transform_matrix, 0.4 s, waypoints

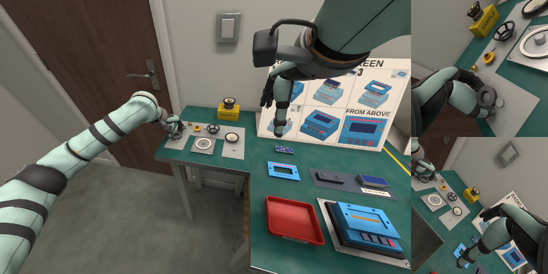R 471 -87 242, 0 0 -100, 100 0 0, 81, tips 13 -10 103, 18 89 104, 3 89 105. L 655 189 16, 0 0 -100, -94 34 0, 40, tips 12 -11 105, 20 -64 105, 5 -63 106. Camera 236 10 390, 73 10 -67, 10 -99 -3
right matrix: 0.000 1.000 -0.003 0.471 1.000 0.000 -0.001 -0.087 -0.001 -0.003 -1.000 0.242; gripper: 0.081; thumb: 0.013 -0.010 0.103; index: 0.018 0.089 0.104; middle: 0.003 0.089 0.105
left matrix: -0.342 -0.940 0.001 0.655 -0.940 0.342 0.002 0.189 -0.002 0.000 -1.000 0.016; gripper: 0.040; thumb: 0.012 -0.011 0.105; index: 0.020 -0.064 0.105; middle: 0.005 -0.063 0.106

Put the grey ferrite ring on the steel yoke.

right matrix: 0.000 1.000 -0.003 0.471 1.000 0.000 -0.002 -0.087 -0.002 -0.003 -1.000 0.242
left matrix: -0.342 -0.940 0.001 0.655 -0.940 0.342 0.002 0.186 -0.002 0.000 -1.000 0.029; gripper: 0.023; thumb: 0.013 -0.025 0.102; index: 0.019 -0.059 0.104; middle: 0.005 -0.058 0.103
